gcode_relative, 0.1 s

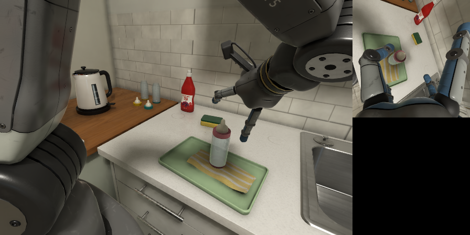R 384 -139 254, 65 51 -57, 62 -78 1, 90, tips 0 -52 123, 96 0 109, 0 52 123, -90 0 114. Camera -10 -222 384, 76 49 -43, 55 -84 2

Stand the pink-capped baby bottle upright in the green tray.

G91 G1 X0.3 Y-0.3 Z0.6 A0.0 B0.0 C0.0 S90.7
